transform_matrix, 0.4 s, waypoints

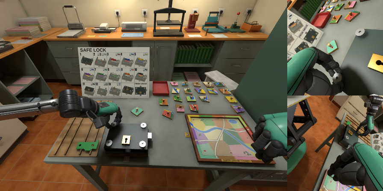R 295 -262 1002, 0 0 -100, -3 100 0, 0, tips 15 58 118, 22 44 123, 5 40 119, -10 42 58, -22 41 52. L 438 176 878, 0 0 -100, -85 52 0, 16, tips 15 -30 124, 24 -60 125, 6 -62 125, -10 -43 56, -22 -42 51. Base. Head 6 34. Camera 142 9 1307, 75 9 -65, 11 -99 -1
right matrix: -1.000 -0.025 -0.001 0.295 -0.025 1.000 -0.003 -0.262 0.001 -0.003 -1.000 1.002; gripper: 0.000; thumb: 0.015 0.058 0.118; index: 0.022 0.044 0.123; middle: 0.005 0.040 0.119; ring: -0.010 0.042 0.058; little: -0.022 0.041 0.052
left matrix: -0.522 -0.853 -0.004 0.438 -0.853 0.522 -0.004 0.176 0.005 0.001 -1.000 0.878; gripper: 0.016; thumb: 0.015 -0.030 0.124; index: 0.024 -0.060 0.125; middle: 0.006 -0.062 0.125; ring: -0.010 -0.043 0.056; little: -0.022 -0.042 0.051
base: 0.000 0.000 0.000
head: 0.110 0.591

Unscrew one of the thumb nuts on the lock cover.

right matrix: -1.000 -0.025 0.000 0.295 -0.025 1.000 -0.004 -0.262 0.000 -0.004 -1.000 1.002; thumb: 0.016 0.060 0.117; index: 0.021 0.041 0.122; middle: 0.005 0.043 0.121; little: -0.022 0.041 0.053
left matrix: 0.072 -0.997 -0.001 0.438 -0.997 -0.072 -0.002 0.177 0.002 0.001 -1.000 0.878; gripper: 0.001; thumb: 0.016 -0.040 0.121; index: 0.022 -0.054 0.123; middle: 0.005 -0.055 0.122; ring: -0.011 -0.042 0.056; little: -0.021 -0.042 0.051
